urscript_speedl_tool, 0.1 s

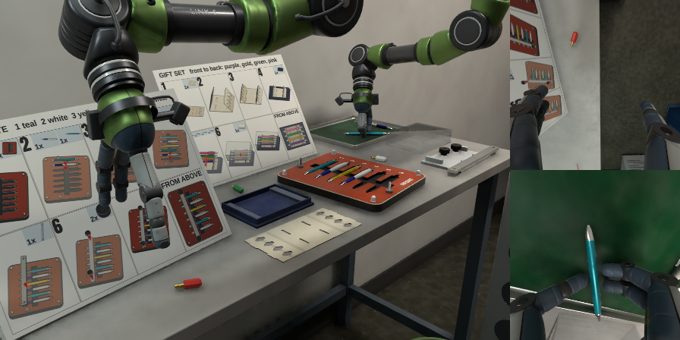R 339 442 1511, 12 99 7, 29 -10 95, 18, tips 0 -18 129, 12 17 131, -12 17 131. L -151 261 563, 0 100 0, 58 0 -82, 126, tips 0 75 145, 12 -74 147, -12 -74 147. Base. Camera 449, 0 34 94, 100 1 0

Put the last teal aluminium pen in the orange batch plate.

speedl(in_tool([0.002, 0.004, 0.004, 0.00, 0.00, 0.00]), a=5) # right
rq_move(219) # right
set_thumb([0.000, 0.000, 0.000]) # right
set_index([0.000, 0.000, 0.000]) # right
set_middle([0.000, 0.000, 0.000]) # right
speedl(in_tool([0.000, 0.003, 0.000, 0.00, 0.00, 0.00]), a=5) # left
rq_move(0) # left
set_thumb([0.000, 0.000, 0.000]) # left
set_index([0.000, 0.000, 0.000]) # left
set_middle([0.000, 0.000, 0.000]) # left
set_base([0.000, 0.000, 0.00])
